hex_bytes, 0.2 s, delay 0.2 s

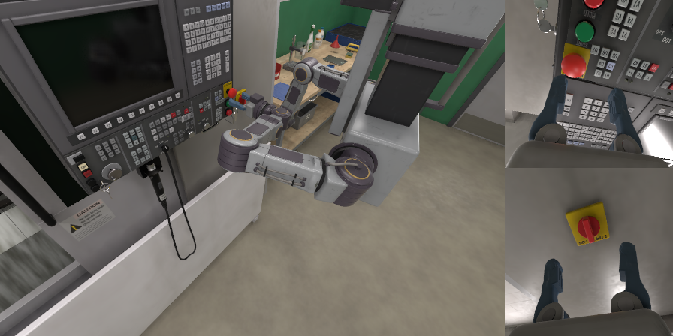R 74 653 1082, -77 0 64, -64 -2 -77, 72. L -22 434 765, -77 0 64, -64 0 -77, 52. Base. Camera 1852, 4 71 70, 100 -6 0

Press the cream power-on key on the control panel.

8008008008008008000007A9A2D7D6800800800475800800800
